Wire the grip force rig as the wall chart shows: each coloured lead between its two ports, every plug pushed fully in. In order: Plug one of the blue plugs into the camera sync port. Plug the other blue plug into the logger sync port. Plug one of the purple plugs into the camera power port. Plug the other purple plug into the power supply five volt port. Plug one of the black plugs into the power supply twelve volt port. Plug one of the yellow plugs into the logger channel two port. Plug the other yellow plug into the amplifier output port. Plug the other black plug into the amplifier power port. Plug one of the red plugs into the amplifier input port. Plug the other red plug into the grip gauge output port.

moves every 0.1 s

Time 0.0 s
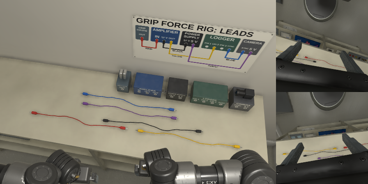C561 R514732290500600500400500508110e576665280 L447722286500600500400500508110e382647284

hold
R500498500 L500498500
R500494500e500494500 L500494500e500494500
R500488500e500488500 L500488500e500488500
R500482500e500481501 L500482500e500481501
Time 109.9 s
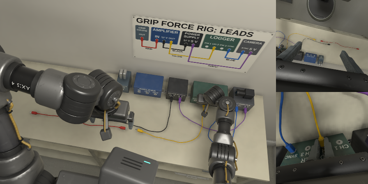C561 R591798395505597525402500518013e584741309 L479674320500600500402500518110e414599325

hold
hold
hold
R499500497500500500516
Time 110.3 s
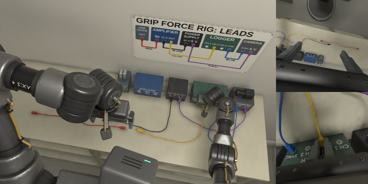C561 R591798395505596526402500518013e584742308 L479674321500600500402500518110e414599325

hold
hold
hold
R500499499e502497502
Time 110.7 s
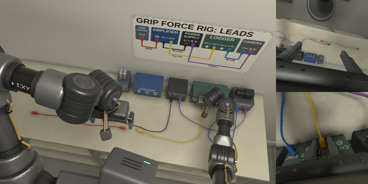C561 R591798394505596526402500518029e584742308 L479674320500600500402500518110e414599325

R500495500
R500489500
R500486499
R500485498
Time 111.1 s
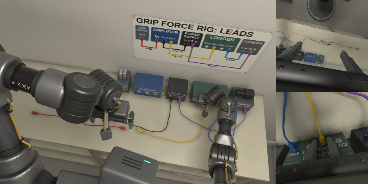C561 R591795394505596526402500518029e584742308 L479674320500600500402500518110e414599325

hold
hold
R500500500
hold
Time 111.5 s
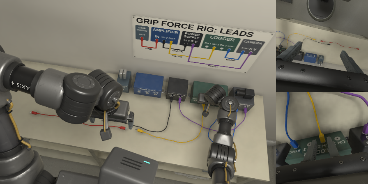C561 R591793394505596526402500518029e583742309 L479674320500600500402500518110e414599325

hold
R493499498502497500500
R485499496505494499503
R476499494507490499500
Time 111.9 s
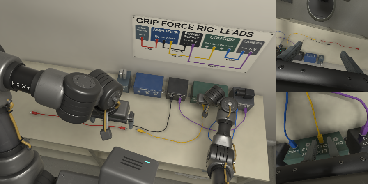C561 R588793393504596529401500515031e582743307 L479674320500600500402500518110e414599325

R472498494508487499496
R469499495507485500500
R467500496506485500500
R467501498504485500500
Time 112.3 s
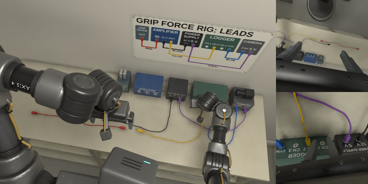C561 R579792391500593537400500499027e578749302 L479674320500600500402500518110e414599325

R466501499503484500500
R466501500502483501500
R465502500501482501500
R465502501501482501500
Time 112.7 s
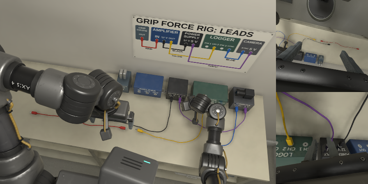C561 R564793391490591540403500475027e575750302 L479674320500600500402500518110e414599325

R465503500501483501500
R465503500501483501500
R465502499501483501500
R467502498501484500500
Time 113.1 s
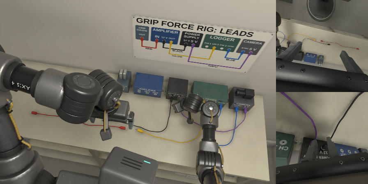C561 R551794391481591537411500454027e571749304 L479674320500600500402500518110e414599325

R467502496500484500503
R468503494500485500500
R469502492499486500500
R470503489499487499500
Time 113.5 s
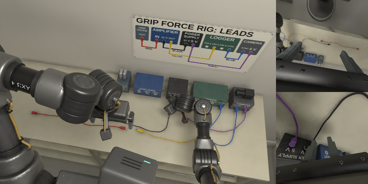C561 R539795389474591533422500438030e568748306 L479674320500600500402500518110e414599325

R469502487498487499495
R469503484498487498500
R469502482497487497500
R470502481497488496500e491496507
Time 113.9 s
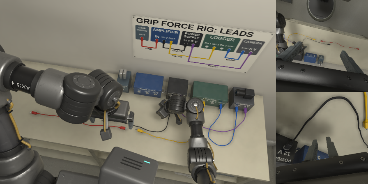C561 R527796383471592526434500425025e562748307 L479674320500600500402500518110e414599325

R470502480497489496500e510487514
R471504477496489495500e523479520
R472505473495489495500e522475523
R472506470495489494503e511475522
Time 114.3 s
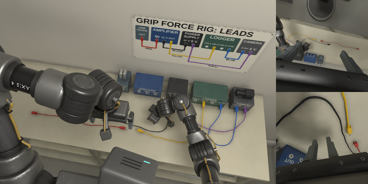C561 R516797375474595518445501416025e567742314 L479674320500600500402500518110e414599325

R472505468495490494500e502476521
R473504469495490494500e496478520
R478504472496492494497e492481517
R483503478497494495500e491485514
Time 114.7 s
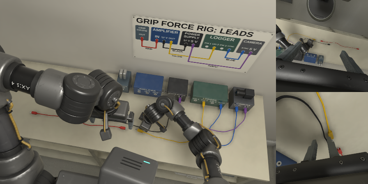C561 R506799364481598510456500410028e566734321 L479675320500600500402500518110e414600325

R487502484498496496500
R493501491498497498500e494493506
hold
hold
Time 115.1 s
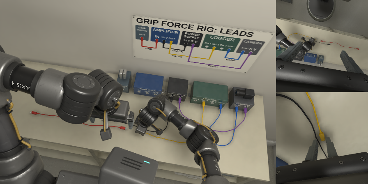C561 R502799359484598507460500408024e564731323 L479674320500600500402500518110e414599325

R500500499
R500500499
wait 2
R500503500500500500503
R500507500500499500500e501498502
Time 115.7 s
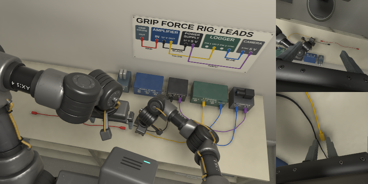C561 R502800359484598507460500408024e564731323 L479674320500600500402500518110e414599325

R500511500500498500500
R500512500500497500494e502497502
R499512500500497500500
R499510500500497500500e501496502
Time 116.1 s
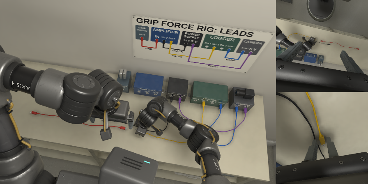C561 R502804359484598506463500407021e564730324 L479674320500600500402500518110e414599325

R499507500
R500505500501499500500e502495503
R500503500500499500500
hold
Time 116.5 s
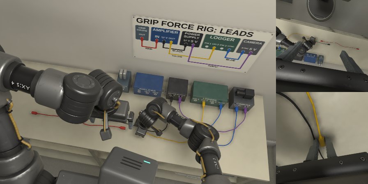C561 R502806359484598506465500406020e564729325 L479674320500600500402500518110e414599325

R500501500
hold
hold
R500501500500500500493
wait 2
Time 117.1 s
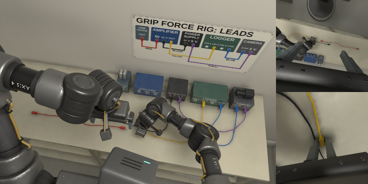C561 R502806359484598506466500406014e564729325 L479674320500600500402500518110e414599325

R500501500500500500495
hold
R500501499500500500495
hold
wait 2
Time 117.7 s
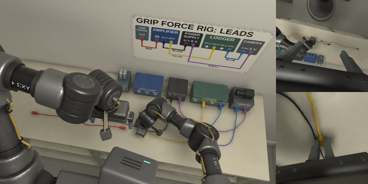C561 R502806359484598506466501406013e564729325 L479674320500600500402500518110e414599325

R500491501500502500500e503493505
R501482503500505501500e505485510
R502476507500508501500e506479513
R504478508499510500500e504478512
